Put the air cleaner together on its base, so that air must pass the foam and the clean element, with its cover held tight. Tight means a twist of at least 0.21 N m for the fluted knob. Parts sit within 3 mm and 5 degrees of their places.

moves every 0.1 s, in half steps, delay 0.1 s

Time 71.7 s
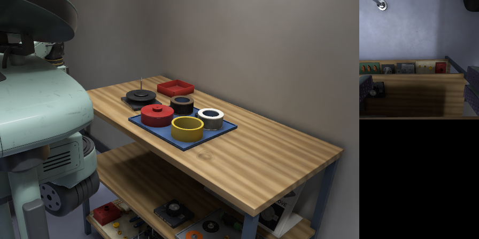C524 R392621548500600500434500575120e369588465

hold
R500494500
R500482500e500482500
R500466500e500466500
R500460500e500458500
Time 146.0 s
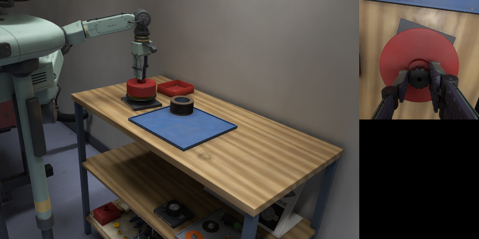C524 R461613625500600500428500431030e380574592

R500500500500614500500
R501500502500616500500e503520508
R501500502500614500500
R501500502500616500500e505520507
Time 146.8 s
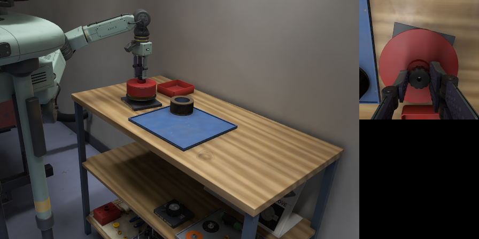C524 R461613625500600500437500578030e381581595

R501500502500616500500e499496498
R501500502500614500500e499488496
R501500502500614500500
R501500502500616500500e502500499
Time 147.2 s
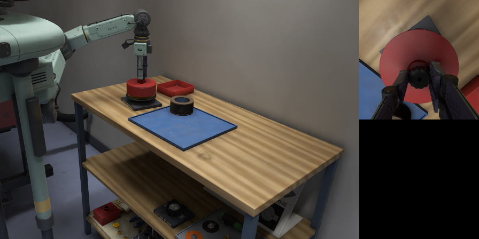C524 R461613625500600500515500599030e381580595

R501500502500618500500e499490496
R501500502500618500500
R501500502500616500500e504512505
R503500501500616500500e499494496
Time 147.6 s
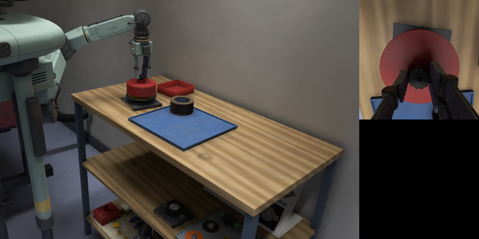C524 R461613625500600500578500563030e381581595

R503500501500618500500e499490496
R503500501500614500500
R501500502500614500500e500500500
R500500500500614500500e499490496
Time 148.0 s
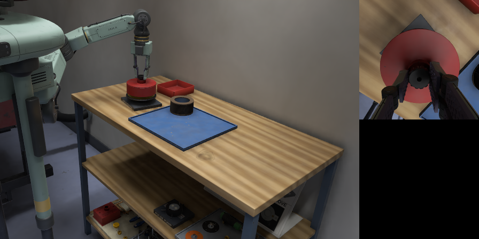C524 R461613625500600500597500475030e381582595

R500500500500618500500e499498498
R502500499500610500500
R502500499500570500500
R500500500500528500500
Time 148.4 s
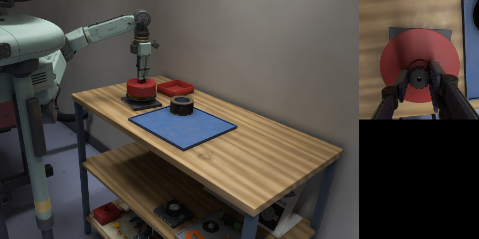C524 R461613625500600500556500417030e381582595

Re497494499
hold
hold
R500500500500494500515
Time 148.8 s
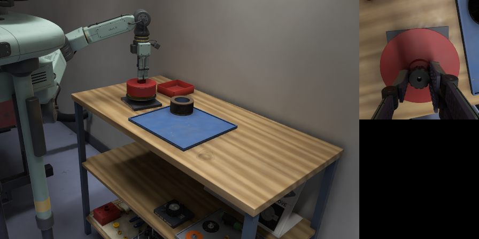C524 R461613625500600500545500411030e381582596

R500500500500480500508
R500500500500442500500e499490496
R500500500500404500500
R500500500500382500500e495478491
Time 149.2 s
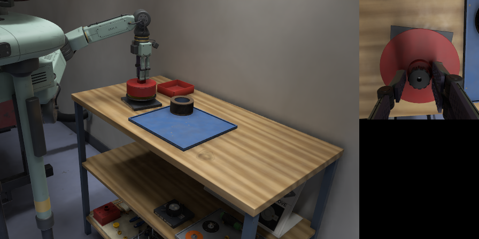C524 R461613625500600500569500427038e381581595

R500500500500378500500
R500500500500378500500e496474489
R500500500500376500500
R500500500500376500500e496472489
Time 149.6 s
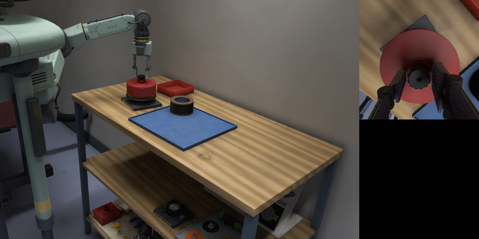C524 R461613625500600500600500495038e380577594

R500500500500378500500
R500500500502378499500e497470486
R500500500500378500500e498490494
R500498500500378500500
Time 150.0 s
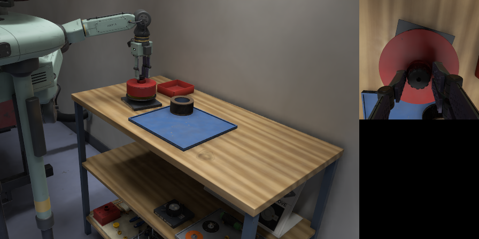C524 R461613625500600501559500581038e380572591

R500500500499378498500e501504502
R500500500500376500500
R500500500500378500500e500500500
R502498499500380500500e501504504
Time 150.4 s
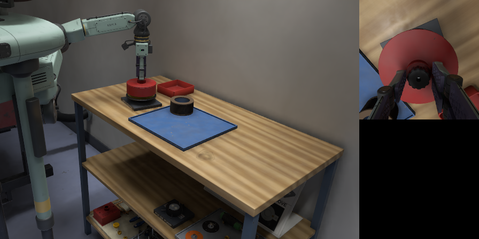C524 R461613625500600500474500596038e379571591

R500500500500380500500
R500502500500378500500e500500500
R500500500500376500500
R500500500500378500500e500500500
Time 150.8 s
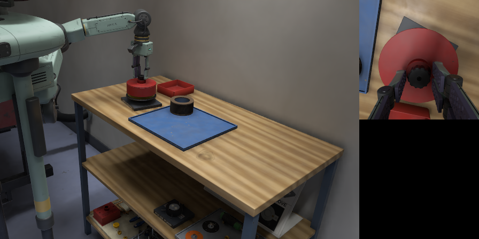C524 R461613625500600500409500542038e380571591

R500500500500378500500e498504501
R500500500500380500500
R500500500500384500500e499506503
R500498500500426500500
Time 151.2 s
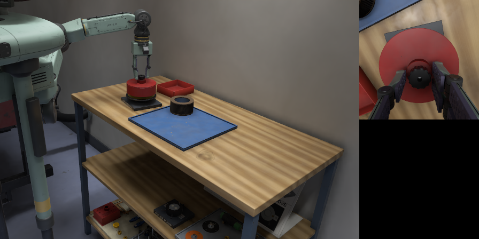C524 R461613625500600500410500457038e380571591

R500502500500472500500
hold
hold
R500500500500506500483
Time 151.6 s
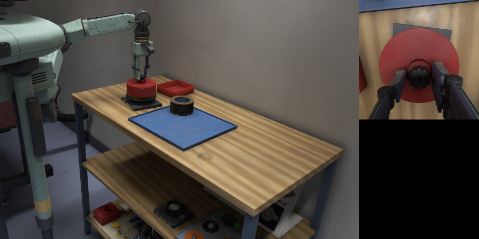C524 R461613625500600500422500438038e380572591

R500500500500516500500
R500500500500552500500
R500500500500590500500
R500500500500610500500e502524510
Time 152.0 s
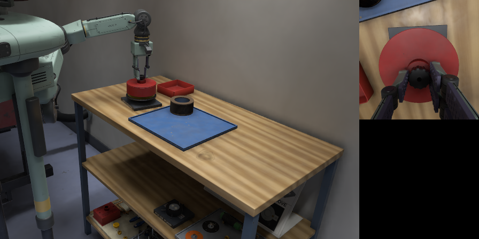C524 R461613625500600500409500459030e380573592

R500500500500614500500
R500500500500612500500e503520508
R501500502500612500500
R501500502500614500500e503522508
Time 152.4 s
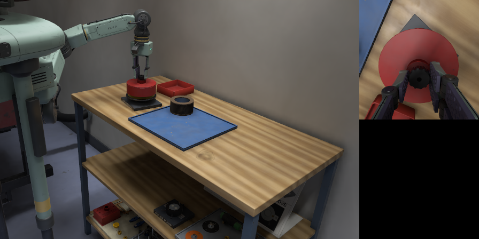C524 R461613625500600500408500539030e380578594

R501500502500614500500
R501500502500612500500e500500500
R501500502500614500500e499488496
R501500502500612500500
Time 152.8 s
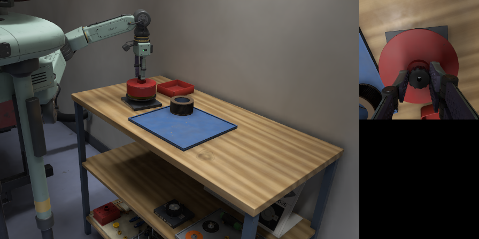C524 R461613625500600500456500590030e381581595

R501500502500614500500e501506502
R501500502500612500500e499490496
R501500502500614500500e501490497
R501500502500614500500
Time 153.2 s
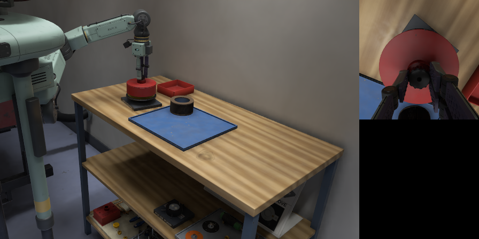C524 R461613625500600500536500593030e380581595

R501500502500612500500e503502501
R501500502500614500500e501490497
R501500502500612500500
R501500502500616500500e505502502
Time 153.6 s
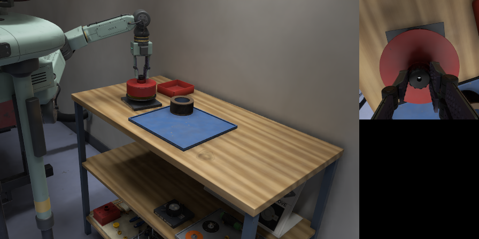C524 R461613625500600500592500539030e380581595

R503500501500606500500e501488496
R502500499500570500500
R501500497500530500500
hold
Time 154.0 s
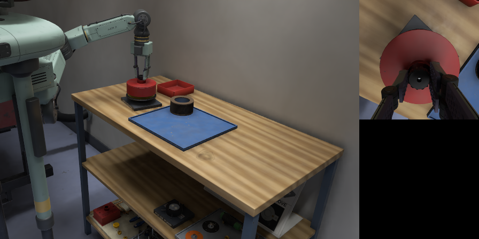C524 R461613625500600500595500469030e381580595

hold
R500500500500502500515
R500500500500502500511
hold
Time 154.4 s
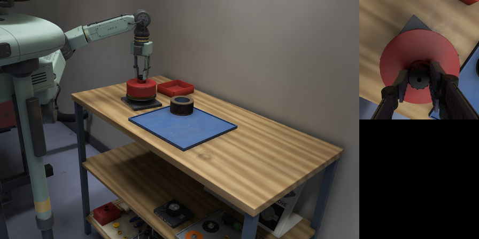C524 R461613625500600500595500468032e381580595

hold
R500500500
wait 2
R499472496503498497540
R495444491508496493540e484468486
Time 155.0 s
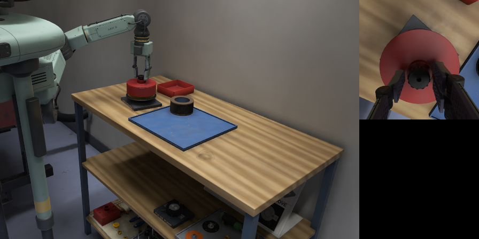C524 R461613625500600500595500468041e381580595

R485436476521488482540e446464479
R476448462532480471539e404474471
R471458455537478467500
R470464453538478465500
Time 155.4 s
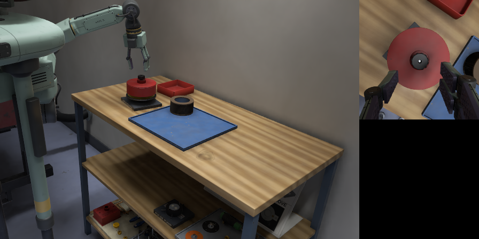C524 R458601619514597518597491477065e370574591

R472470453538478465500
R472474457535478468500e421514471
R476476464528482473500e446528485
R484482474522488479500e465524491
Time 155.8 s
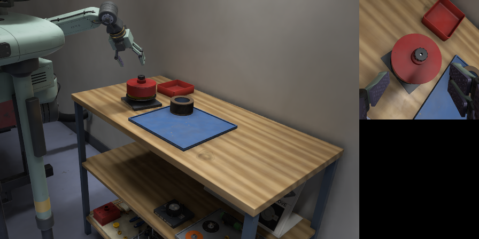C524 R452595610531583547595472487084e350575583

R491490486513492489500
R496496495
hold
hold
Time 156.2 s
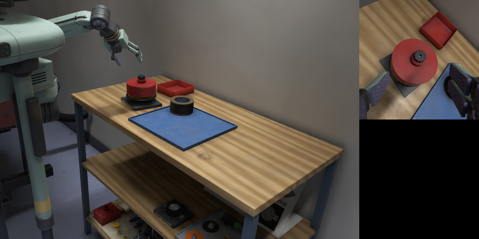C524 R450593607534576555593466489084e345578582

hold
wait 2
R501502502
hold
hold
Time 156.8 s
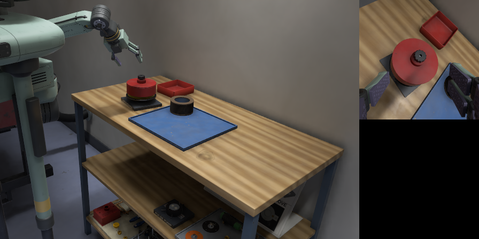C524 R450593607534577555594466489084e345578582

hold
hold
hold
hold
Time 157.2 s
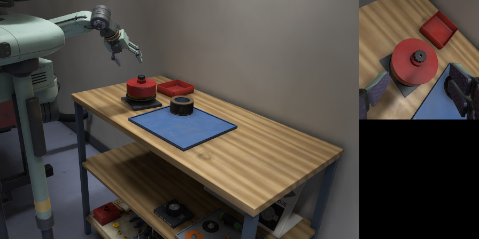C524 R450593607534577555594466489084e345578582

hold
hold
hold
hold
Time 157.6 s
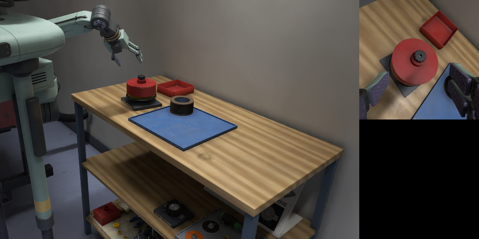C524 R450593607534577555594466489084e345578582

done
